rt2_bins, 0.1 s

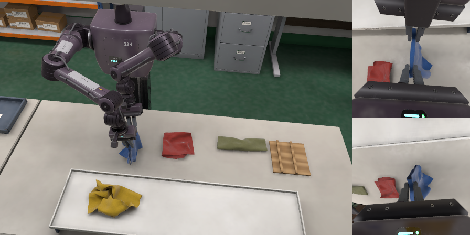R 476 83 962, -14 21 -97, 1 -98 -22, 12. L 384 82 963, 47 20 -86, 1 -98 -22, 10. Base. Camera 1403 340 2130, -69 -4 -72, -9 100 3

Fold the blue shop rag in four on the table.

0 129 140 128 132 128 128 239 129 140 128 132 128 128 243 128 128 128
